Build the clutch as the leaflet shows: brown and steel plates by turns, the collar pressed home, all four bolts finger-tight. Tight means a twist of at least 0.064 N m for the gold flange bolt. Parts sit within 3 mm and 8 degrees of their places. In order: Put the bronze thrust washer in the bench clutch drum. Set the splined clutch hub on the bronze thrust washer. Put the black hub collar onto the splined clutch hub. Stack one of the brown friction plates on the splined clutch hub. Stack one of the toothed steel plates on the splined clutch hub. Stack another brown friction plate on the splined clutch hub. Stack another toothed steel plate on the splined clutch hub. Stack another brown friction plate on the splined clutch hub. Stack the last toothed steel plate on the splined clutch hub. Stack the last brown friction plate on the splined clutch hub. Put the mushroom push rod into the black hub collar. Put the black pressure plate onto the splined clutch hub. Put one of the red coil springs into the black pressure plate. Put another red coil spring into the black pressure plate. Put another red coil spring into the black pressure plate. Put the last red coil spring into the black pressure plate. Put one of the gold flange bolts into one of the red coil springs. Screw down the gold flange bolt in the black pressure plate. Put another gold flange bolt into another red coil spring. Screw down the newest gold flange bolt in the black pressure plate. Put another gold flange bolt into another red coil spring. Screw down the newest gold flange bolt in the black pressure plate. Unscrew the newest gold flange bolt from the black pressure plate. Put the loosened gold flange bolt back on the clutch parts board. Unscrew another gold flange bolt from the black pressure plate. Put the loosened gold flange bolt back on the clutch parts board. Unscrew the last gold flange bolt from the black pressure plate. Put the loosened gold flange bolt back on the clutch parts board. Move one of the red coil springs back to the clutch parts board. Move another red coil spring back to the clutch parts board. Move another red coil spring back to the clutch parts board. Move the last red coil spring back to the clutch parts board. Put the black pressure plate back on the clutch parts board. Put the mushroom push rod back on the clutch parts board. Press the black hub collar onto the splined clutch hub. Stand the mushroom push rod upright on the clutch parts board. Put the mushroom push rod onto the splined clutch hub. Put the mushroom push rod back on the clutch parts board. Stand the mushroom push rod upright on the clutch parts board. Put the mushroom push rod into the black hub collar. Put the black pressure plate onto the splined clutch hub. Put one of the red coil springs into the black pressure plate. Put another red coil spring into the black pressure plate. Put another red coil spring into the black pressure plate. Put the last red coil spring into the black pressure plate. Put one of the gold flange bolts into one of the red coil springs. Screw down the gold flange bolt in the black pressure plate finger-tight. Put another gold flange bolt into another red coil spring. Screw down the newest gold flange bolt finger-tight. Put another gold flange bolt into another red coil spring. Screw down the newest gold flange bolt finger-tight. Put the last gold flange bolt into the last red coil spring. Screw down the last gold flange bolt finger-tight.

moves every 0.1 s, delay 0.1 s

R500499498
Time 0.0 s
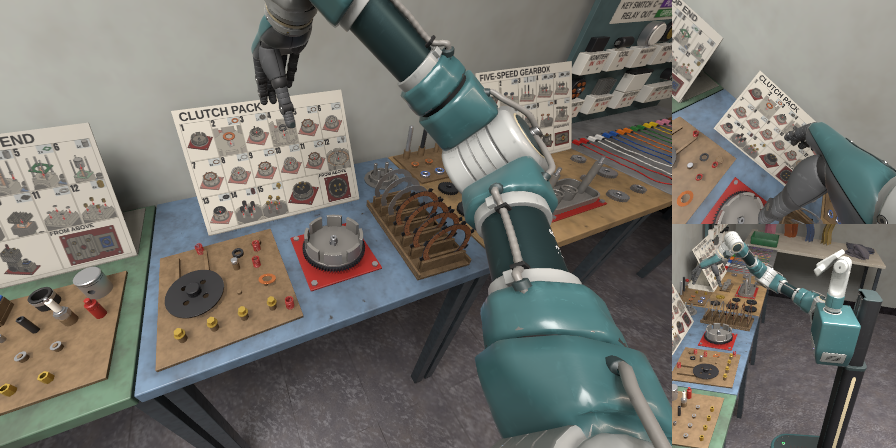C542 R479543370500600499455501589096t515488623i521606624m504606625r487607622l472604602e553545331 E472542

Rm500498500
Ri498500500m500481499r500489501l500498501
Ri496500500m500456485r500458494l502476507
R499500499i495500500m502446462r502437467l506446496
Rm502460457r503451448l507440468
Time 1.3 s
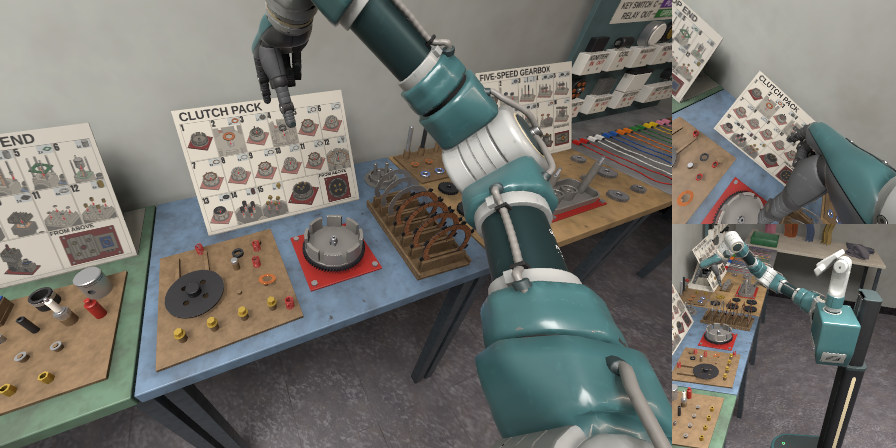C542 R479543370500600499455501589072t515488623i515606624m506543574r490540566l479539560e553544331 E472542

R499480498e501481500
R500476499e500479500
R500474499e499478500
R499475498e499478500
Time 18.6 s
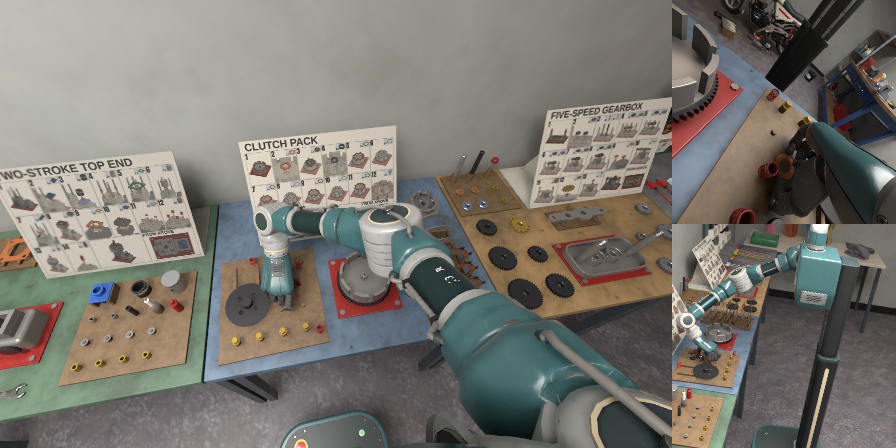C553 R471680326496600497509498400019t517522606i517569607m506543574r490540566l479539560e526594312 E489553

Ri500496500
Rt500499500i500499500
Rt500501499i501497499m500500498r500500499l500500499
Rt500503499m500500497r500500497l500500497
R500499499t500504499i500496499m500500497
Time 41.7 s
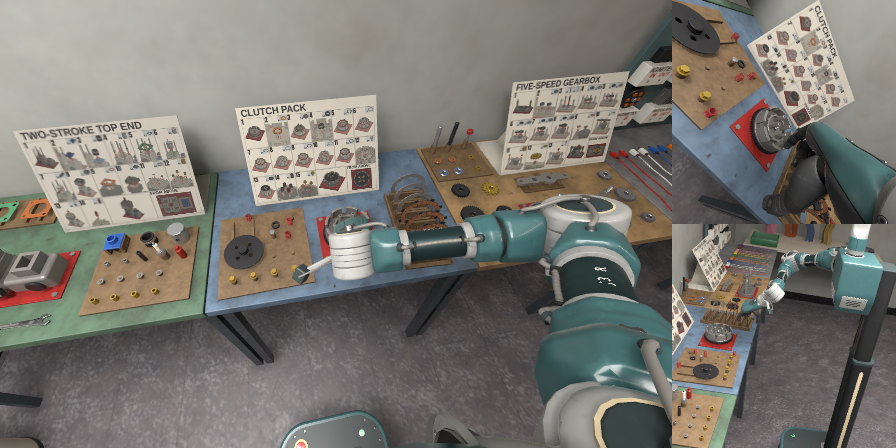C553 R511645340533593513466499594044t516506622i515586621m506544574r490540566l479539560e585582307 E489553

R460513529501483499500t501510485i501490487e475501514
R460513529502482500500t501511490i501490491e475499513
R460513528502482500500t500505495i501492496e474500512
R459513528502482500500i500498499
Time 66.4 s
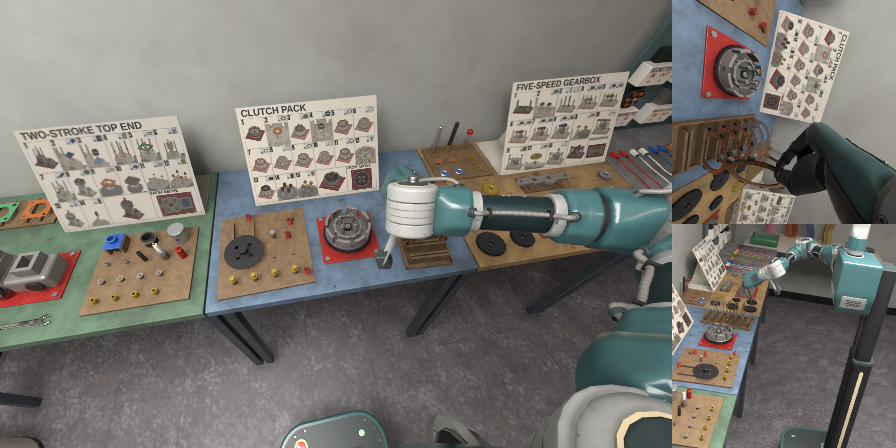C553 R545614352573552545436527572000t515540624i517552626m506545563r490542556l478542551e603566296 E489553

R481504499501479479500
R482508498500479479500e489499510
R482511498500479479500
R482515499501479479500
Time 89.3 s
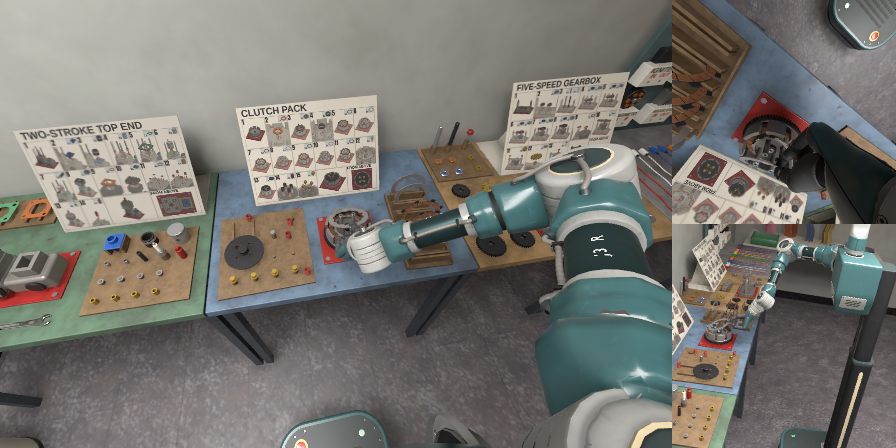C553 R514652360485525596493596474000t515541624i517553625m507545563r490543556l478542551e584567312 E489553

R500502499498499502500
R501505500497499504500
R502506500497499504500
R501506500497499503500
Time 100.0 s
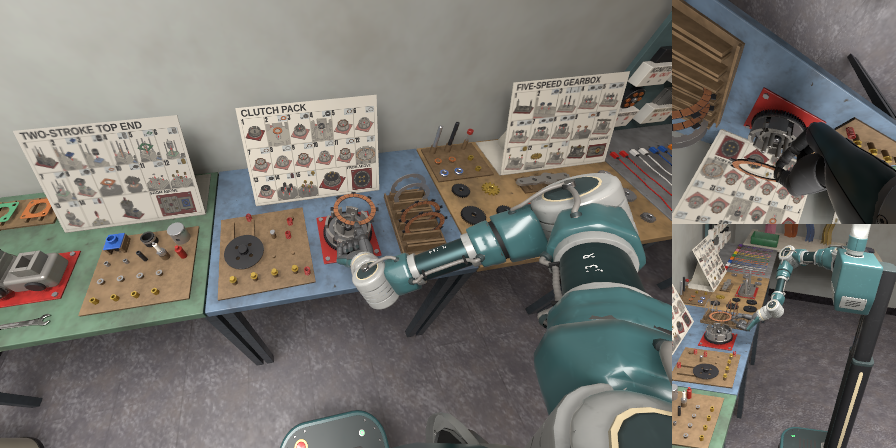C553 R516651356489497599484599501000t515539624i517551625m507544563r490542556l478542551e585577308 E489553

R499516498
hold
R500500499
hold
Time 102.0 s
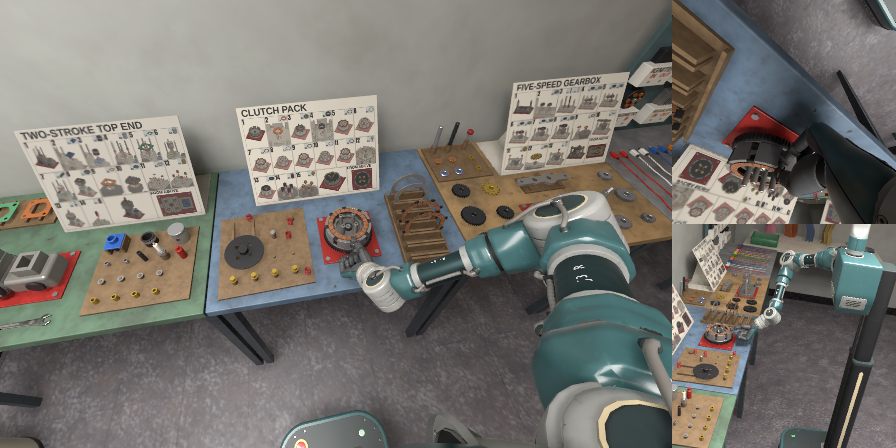C553 R516665356477504597484598492000t515539624i517551626m506545563r490542556l478542551e586582306 E489553

Ri501493497
Rt502509497i501494498
hold
Rt501505498i500498499
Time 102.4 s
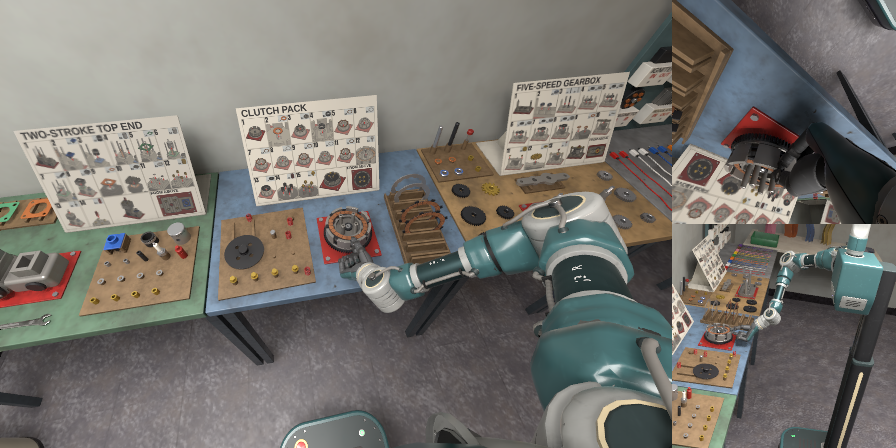C553 R516666356477504597484598492000t516537624i517549625m506545562r490543556l478542551e586583306 E489553

R501499499t499500500i500501500
R502498495t500499500
R503498488t500499500i500502501
R504496483t500499500i499503501
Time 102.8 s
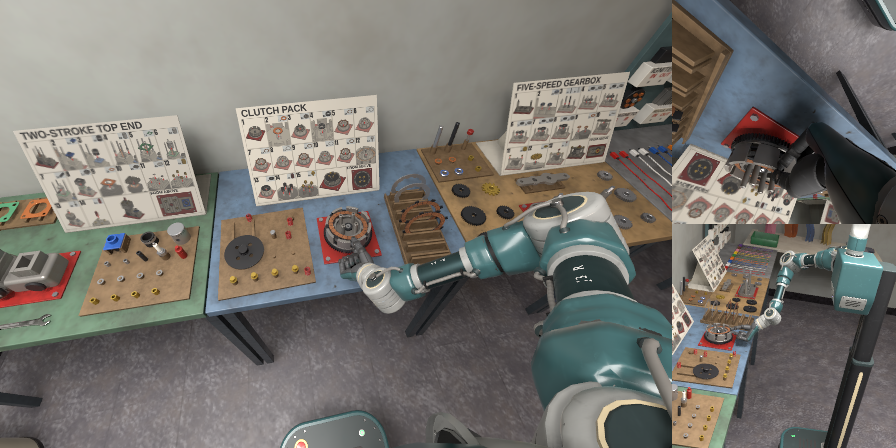C553 R516666354477504597484598492000t516535625i517549625m506545562r490543556l478542551e587583305 E489553

R503490481t500498500i499505501
R501482483t500497500i499509501m500499505r500499504l500499501
R501475486t500499500i499507500m500499506l501498505
R500478490t499502500m500500506r500497504l500499504
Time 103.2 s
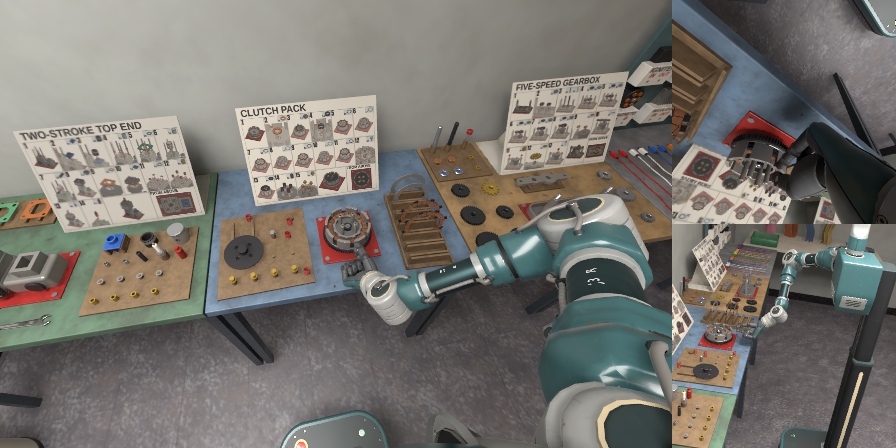C553 R517659347476504597484598492002t516533625i516555627m507544567r490542559l478540553e591580303 E489553

R500488495m500500506r500499505l500499503
Rt500503500m500499505r500499505l501498503
Rm500499504r500501503l501499503
Rr500500502
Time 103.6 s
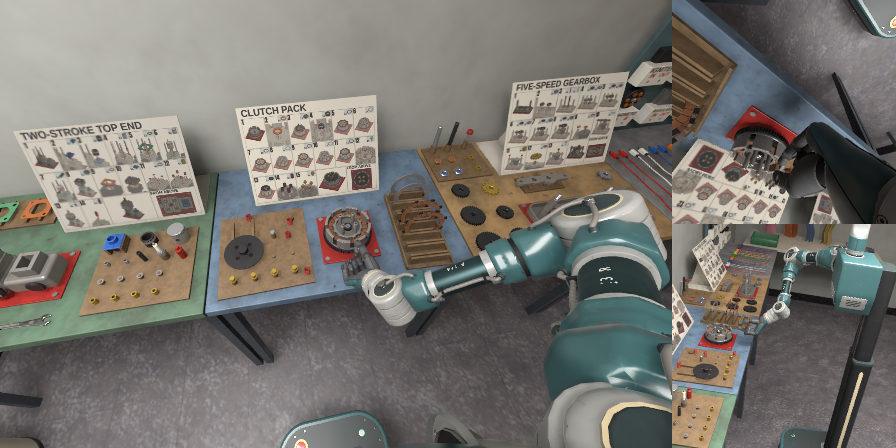C553 R517656346477504597484598492001t515535625i516558626m507544573r490540564l478538557e592579302 E489553

R499493499500505504500t500495500i500505500l500500502e501498501
R498479500499513513500r500500501e503497499
R499472503498519519500l500500501
R502475506497522520500
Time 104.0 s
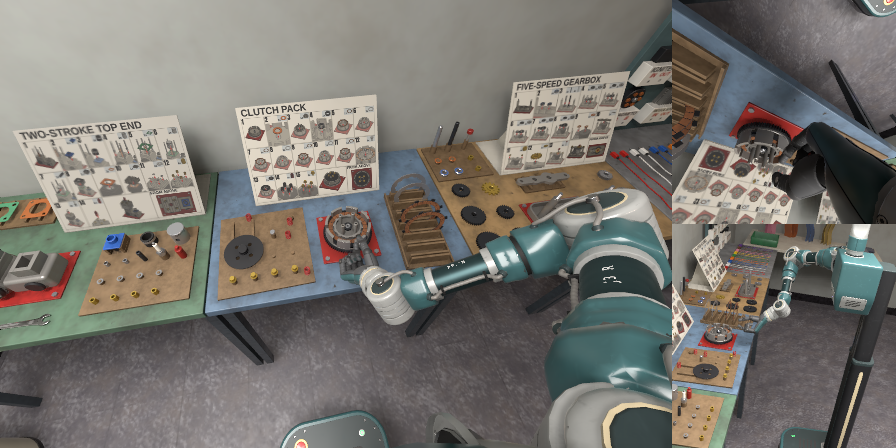C553 R518649347492503600467594495007t515531625i516563626m507544574r490540566l478538559e593578302 E489553

R505481511497522520500i499501500
R508486516497522520500
R510490519497522520500
R512493521498522520500
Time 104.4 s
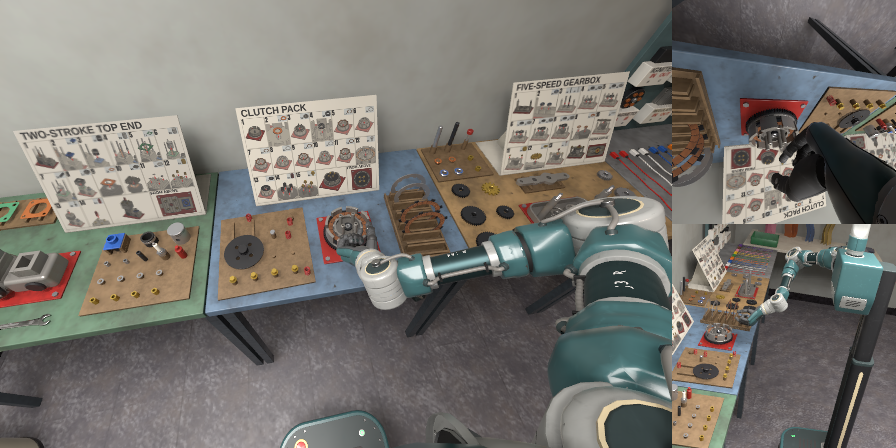C553 R523643354524510597441580506008t515531625i515563626m507544574r490540566l478539559e595579300 E489553

R513495523498522520500
R513496523497521520500
R513495524498521520500e501498500
R514494524498522520500
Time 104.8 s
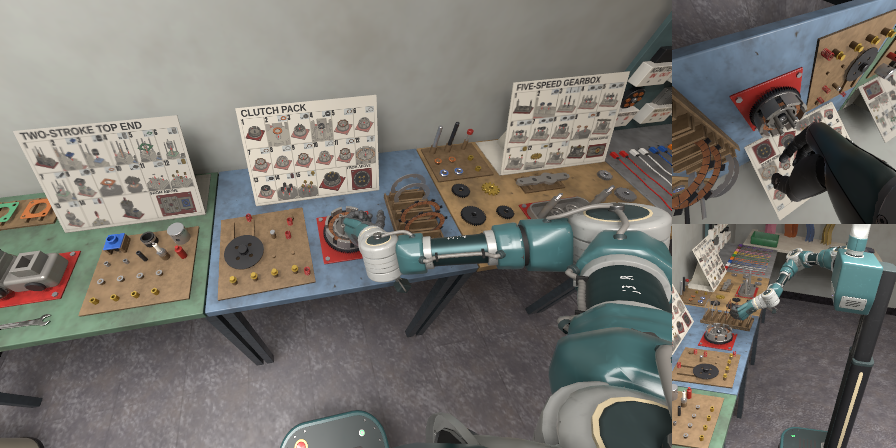C553 R530642364549525584425560526008t515531625i515563626m507544574r490540566l478539559e595580300 E489553

R513494524497522520500
R514495523497521520500
R515494524498521520500
R516494524498522520500
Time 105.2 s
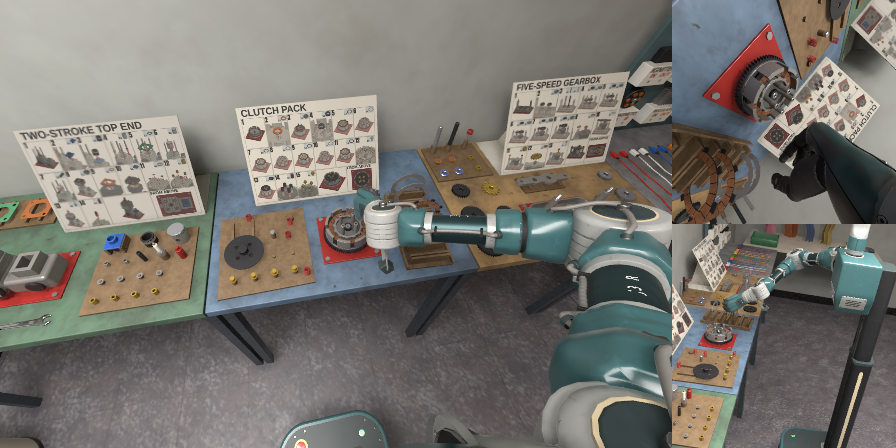C553 R537640374563545564422538550008t515531625i515563626m507544574r490540566l478539559e595580300 E489553

R515494524497521521500
R515494524497521520500
R517494525498522520500e497497504
R517495524498522520500
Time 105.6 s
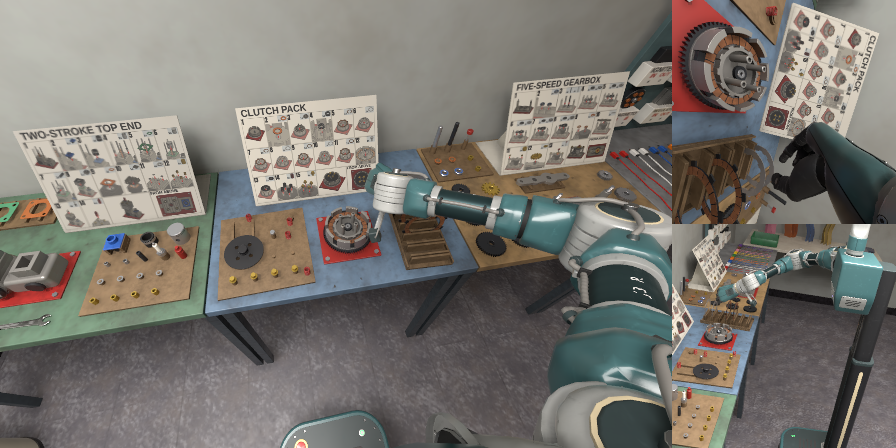C553 R544639384563566540435518574008t515531625i515563626m507544574r490540566l478539559e594579300 E489553

R517494524498521520500
R517495523497521520500
R516496522497521520500
R515499520498521520500
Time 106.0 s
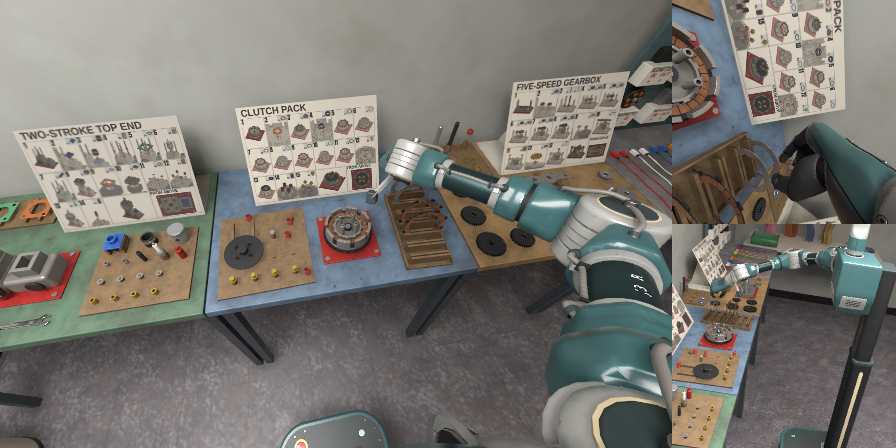C553 R552638393549585518458505591008t515531625i515563626m507544574r490540566l478539559e592579302 E489553

R515503516498522520500
R513509510498522520500
R508509505498517515500
R503504501499508507500
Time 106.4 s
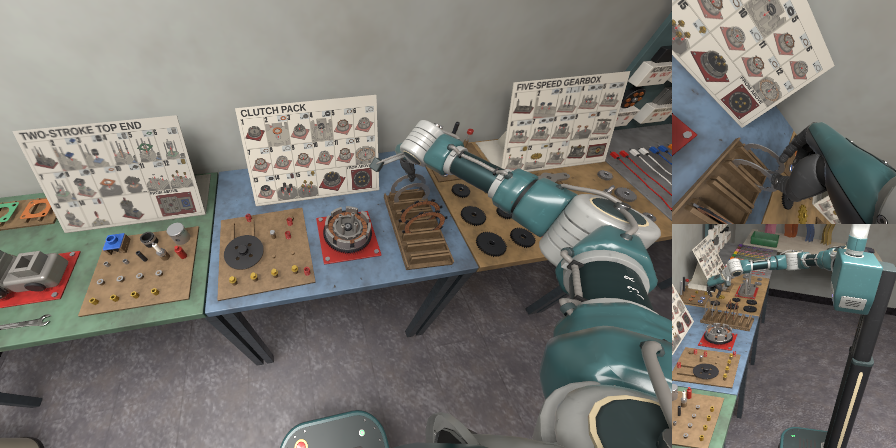C553 R556642398527596503487500599008t515531625i515563626m507544574r490540566l478539559e590582302 E489553

R500500499
hold
hold
R503512499
R507524499501500500500
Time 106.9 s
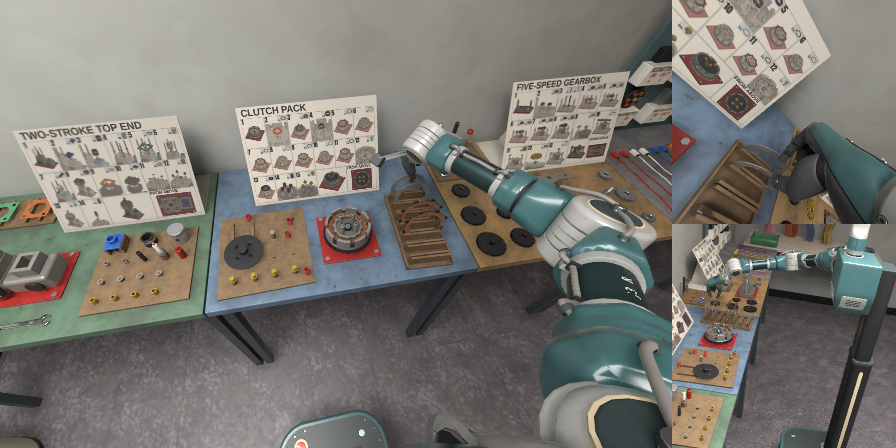C553 R556642398526597503489500599008t515531625i515563626m507544574r490540566l478539559e590582302 E489553

R507524499e498506499
R504516499
R501507499
hold
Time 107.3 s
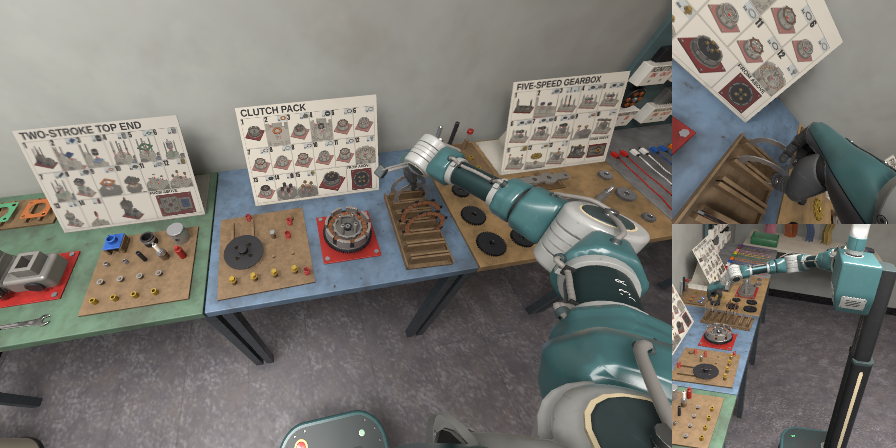C553 R559651398526597503489499599008t515531625i515563626m507544574r490540566l478539559e589584302 E489553

hold
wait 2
Rt500506500i501494500
hold
Rt500506500i501494500
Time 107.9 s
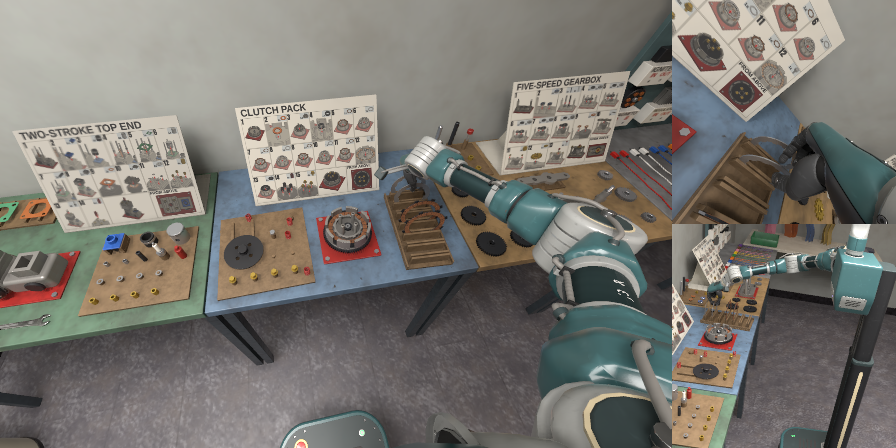C553 R559651398526597504489499599004t515533625i516561626m507544574r490540566l478539559e589584302 E489553

Rt500506500i501494500
Rt500505500i501494500
Rt500504499i500495499
Rt500506498i500494498
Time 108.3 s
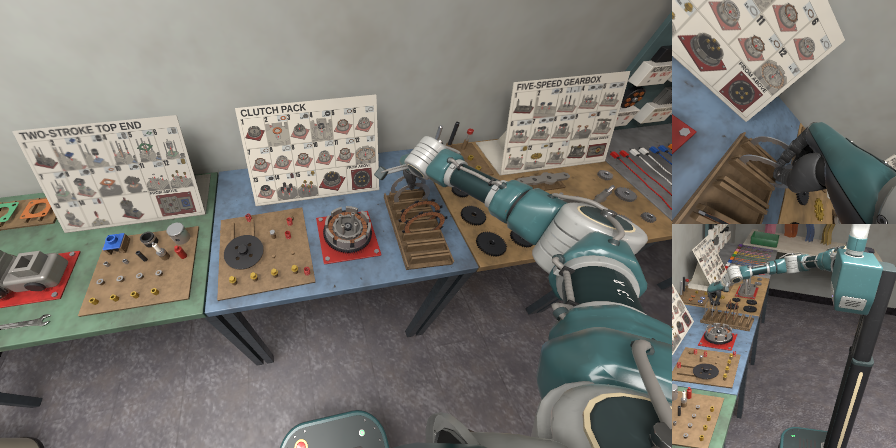C553 R559651399526597504489499599000t515540625i516554626m507544574r490540566l478539559e589584302 E489553

Rt501510496i502490496m500500497r500500497l501501498
Rt501511496i502489496l501501497
Rm500500497r500500497
Rm500500497r500500497l501501498
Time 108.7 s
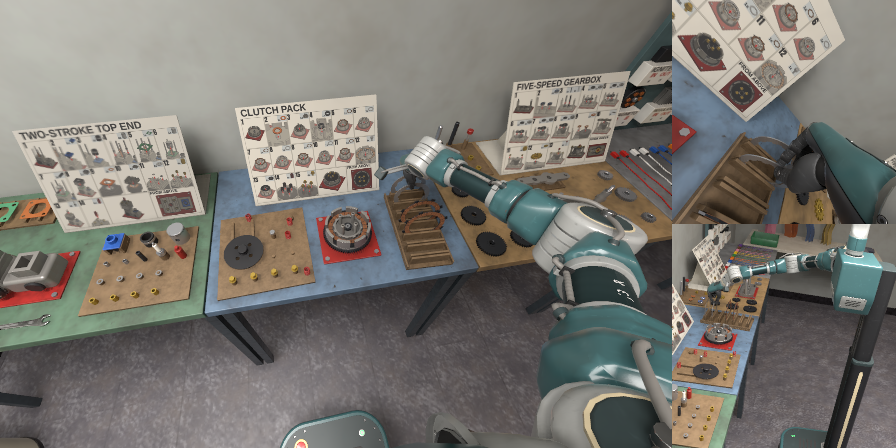C553 R559651398526597504489499599000t515541624i517553626m507544571r490540563l479539557e589584302 E489553

R499492498m500500497l501501498
R499479498m500500497r500500497l500500498
R499465498500499499500m500500497l500500498
R498454497500497498500m500500497r500501497l500500498
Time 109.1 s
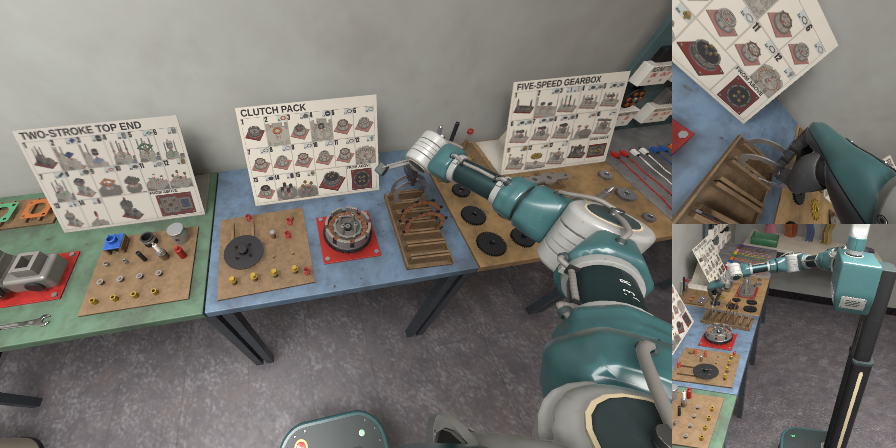C553 R559644398526596504488499599000t515541624i517553626m507544567r490540560l479540554e591582301 E489553

R493453493500492494500
R487460488500486488500m500500497r500501498l500501498
R482474485500481484500
R481488484501478482500m500501498r500501498
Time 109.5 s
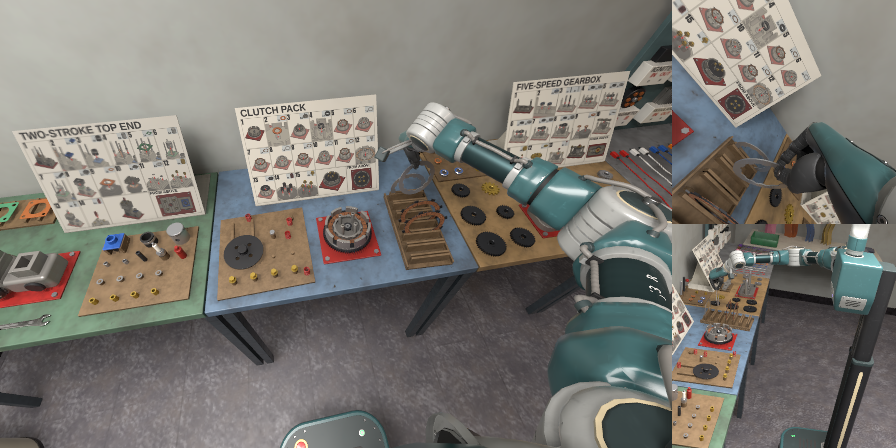C553 R555627395539591510469502595000t515541624i517553626m507544564r490541557l478541552e594575301 E489553

R481499483501477482500e503495499
R482505482501477481500e502495500
R482506482501477481500
R482506482501477482500
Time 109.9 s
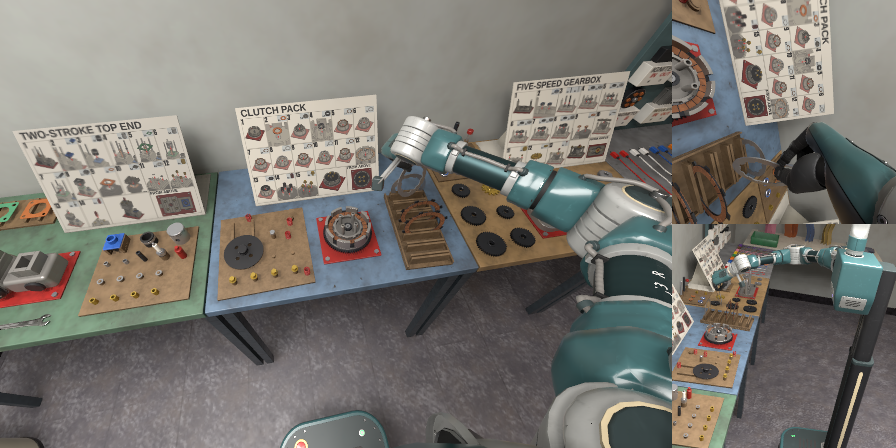C553 R548628389556577529441514579000t515541624i517553626m507545563r490542556l478541551e596574301 E489553

R482506482500478482500
R482507482500478482500
R482506483501477482500
R483507482501477482500
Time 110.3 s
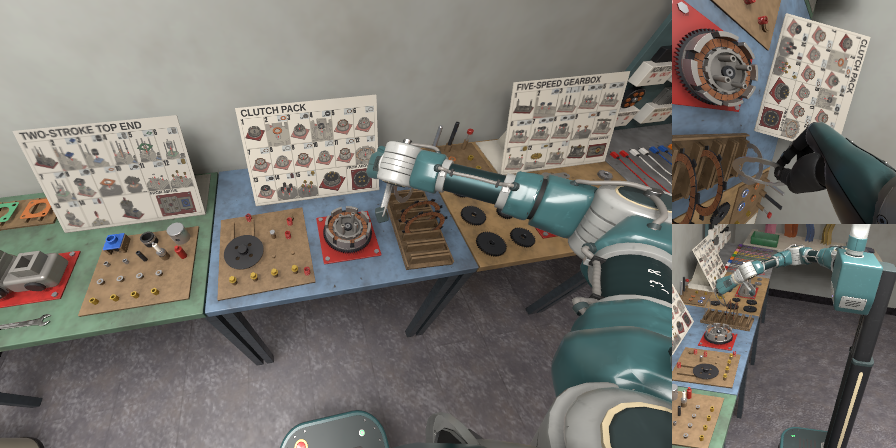C553 R542630383562563547425530559000t515541624i517553626m507545563r490542556l478541551e595574301 E489553

R484507482501477482500
R484507482501478482500
R484506482501478482500
R484506482501477481500
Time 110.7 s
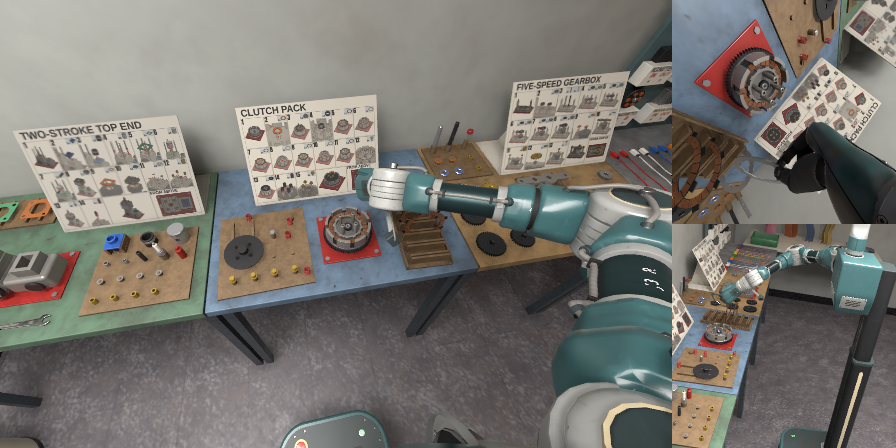C553 R534633376555544571421553529000t515541624i517553626m507545563r490542556l478541551e595574301 E489553

R485506483501477481500e498495503
R485506483501478482500e498493504
R485506483501478482500
R485506483501477482500
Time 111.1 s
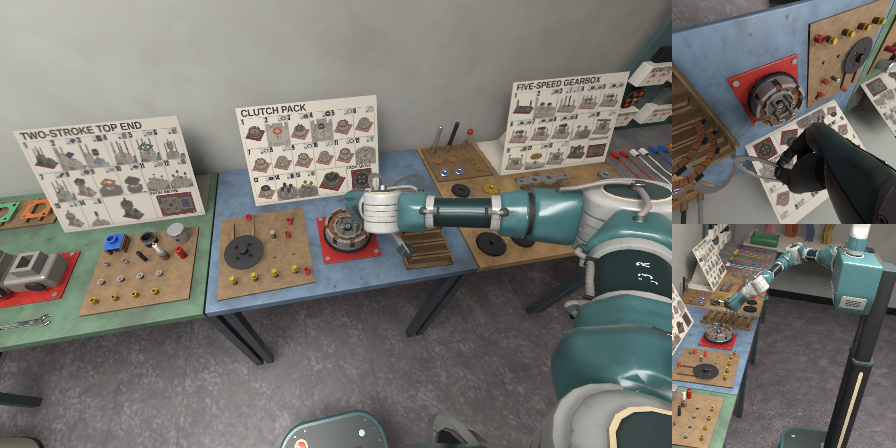C553 R527635370538530587433574504000t515541624i517553626m507545563r490542556l478541551e594572303 E489553

R486506483501477482500
R486506484501478482500
R487507485501478481500
R488510486501477481500
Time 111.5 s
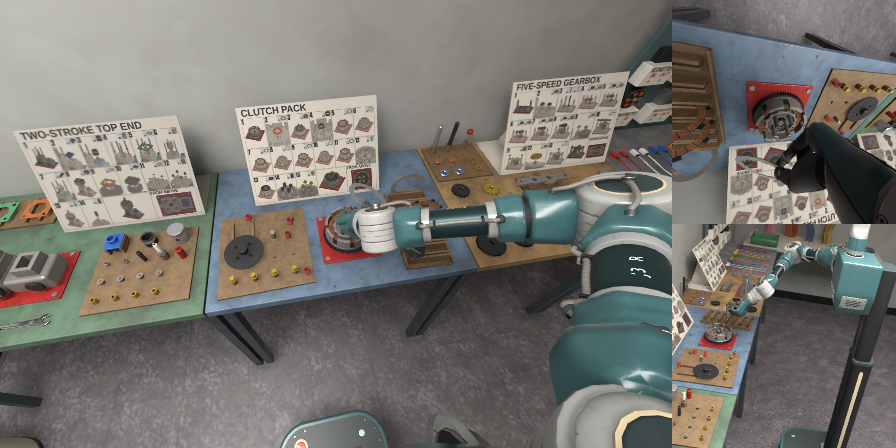C553 R520638364513522597457589486000t515541624i517553626m507545563r490542556l478541551e593571305 E489553

R489515487501477482500
R491522489501478482500
R494527493501482485500
R496529496500489491500
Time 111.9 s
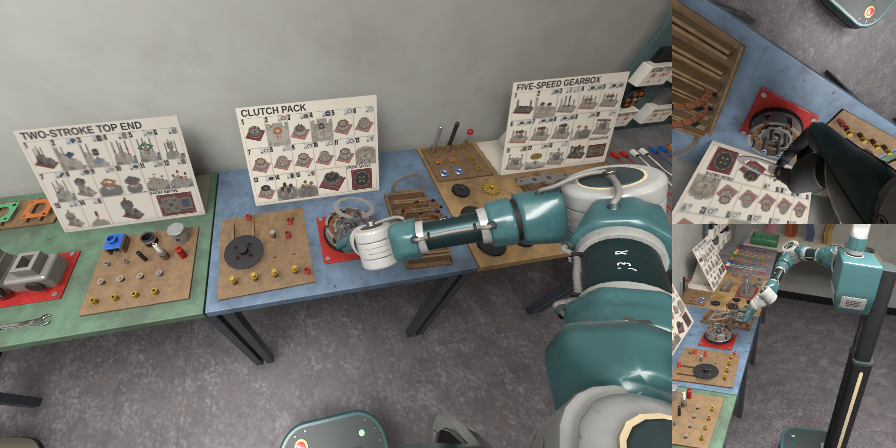C553 R515647360487520597487597478000t515541624i517553626m507545563r490542556l478541551e590571307 E489553

R498522497
R499510497500499499500
hold
hold
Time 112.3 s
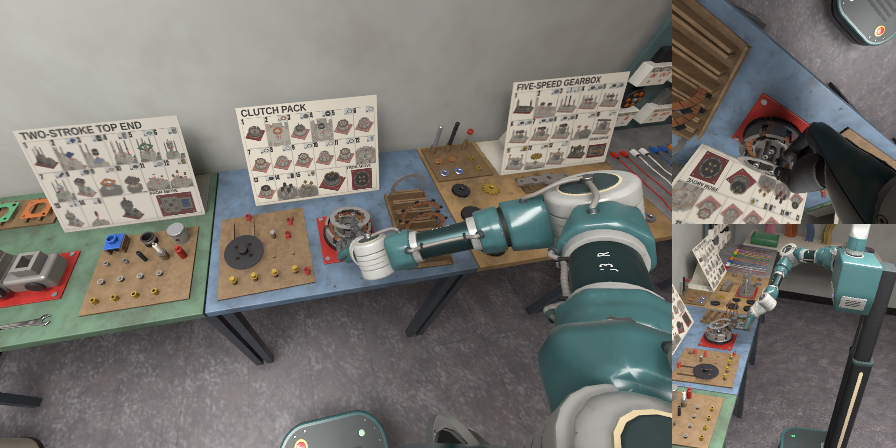C553 R515653359484521596491597477000t515541624i517553626m507545563r490542556l478541551e588574307 E489553

hold
hold
R500501501497498501500
R500503502494496501500
